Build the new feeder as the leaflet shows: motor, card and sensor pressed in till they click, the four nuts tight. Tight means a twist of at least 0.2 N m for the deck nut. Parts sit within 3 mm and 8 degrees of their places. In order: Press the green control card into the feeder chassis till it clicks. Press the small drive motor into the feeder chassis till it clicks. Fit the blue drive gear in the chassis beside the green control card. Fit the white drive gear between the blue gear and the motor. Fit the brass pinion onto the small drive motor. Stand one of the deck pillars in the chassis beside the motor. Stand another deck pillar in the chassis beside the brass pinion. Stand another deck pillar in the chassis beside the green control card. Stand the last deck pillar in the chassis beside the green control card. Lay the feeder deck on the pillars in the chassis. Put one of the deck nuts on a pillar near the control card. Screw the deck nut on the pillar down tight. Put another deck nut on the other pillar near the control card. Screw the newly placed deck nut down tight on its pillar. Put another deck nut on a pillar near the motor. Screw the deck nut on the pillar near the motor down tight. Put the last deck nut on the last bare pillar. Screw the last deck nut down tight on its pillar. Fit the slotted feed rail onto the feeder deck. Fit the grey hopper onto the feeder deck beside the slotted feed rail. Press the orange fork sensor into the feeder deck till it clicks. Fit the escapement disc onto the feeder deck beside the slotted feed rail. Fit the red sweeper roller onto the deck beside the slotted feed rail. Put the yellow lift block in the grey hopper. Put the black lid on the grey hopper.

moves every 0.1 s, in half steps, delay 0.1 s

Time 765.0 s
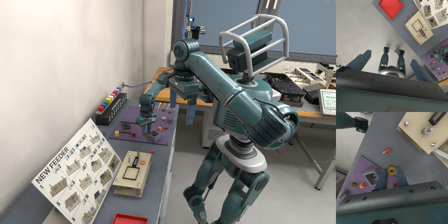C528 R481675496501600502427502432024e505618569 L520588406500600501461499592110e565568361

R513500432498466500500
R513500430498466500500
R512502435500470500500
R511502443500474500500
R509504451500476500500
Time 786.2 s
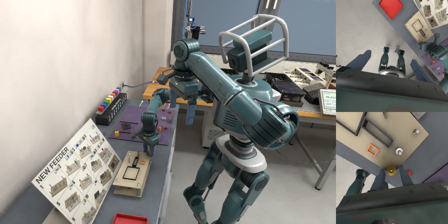C528 R485686470501600500429501571038e497636544 L520588406500600501461499592110e565568361

R500500500500438500500
R500500500500438500500
R500500500500438500500
R500500500500438500500
R500500500500438500500
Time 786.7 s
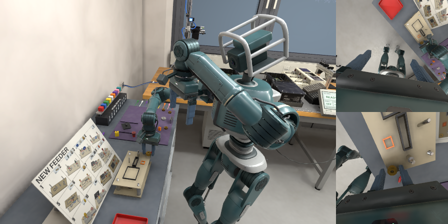C528 R486686470501600501402501520038e496633544 L520588406500600501461499592110e565568361

R500500500500452498500
R498500500500476498500
hold
hold
hold
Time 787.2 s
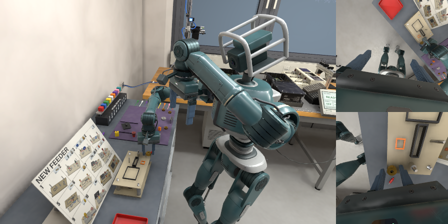C528 R486686470502600501401502486038e495632544 L520588406500600501461499592110e565568361

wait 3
R500500500500500500495
hold
hold
R500500500500500500495
hold
R500500500500500500495
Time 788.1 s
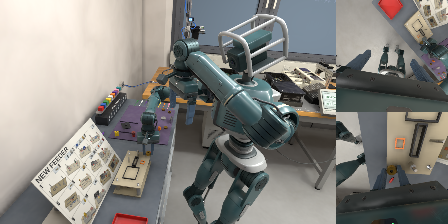C528 R486686470502600501401502486028e495632544 L520588406500600501461499592110e565568361

hold
R500500500500500502495
hold
R500500500500500500495
R500500498500500500504
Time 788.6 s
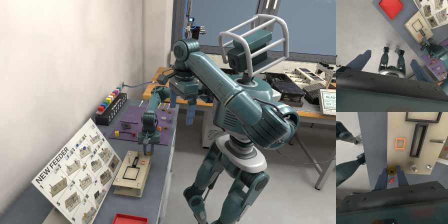C528 R486686470501600501401502486024e495632544 L520588406500600501461499592110e565568361

hold
hold
hold
R500500500
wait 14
R500500500498518500500
R500500500498550500500
R500500500500572500500
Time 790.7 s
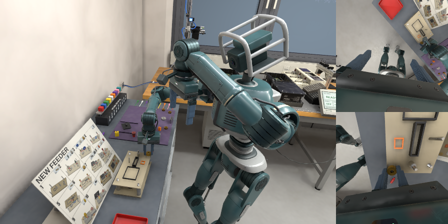C528 R486686470501600501400501496024e496632545 L520588406500600501461499592110e565568361

R500500500500578500500
R500500500500580500500
R500500500500580500500
R500500500500580500500
R500500498502578500500
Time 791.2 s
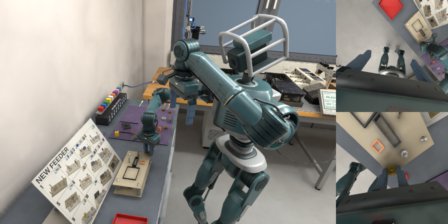C528 R485686470502600499424502565024e497635544 L520588406500600501461499592110e565568361

R500500498502580500500
R500500498500580502500
R500500500500580502500
R500500500500580502500
R500500500500580500500
